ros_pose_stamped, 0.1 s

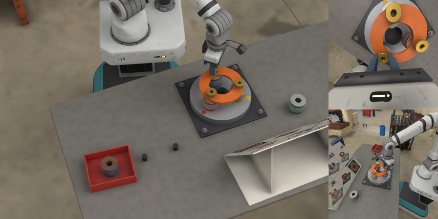R 417 293 106, 0 0 -100, 89 -45 0, 30. Camera 1563 77 1559, -56 2 -83, 7 100 -2
pose: {position: {x: 0.4174, y: 0.2933, z: 0.1055}, orientation: {x: 0.852, y: 0.523, z: 0.000, w: 0.001}}
gripper: {position: 0.0302}

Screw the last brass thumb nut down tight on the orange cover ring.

pose: {position: {x: 0.4173, y: 0.2943, z: 0.1053}, orientation: {x: 0.850, y: 0.527, z: 0.000, w: 0.001}}
gripper: {position: 0.0452}
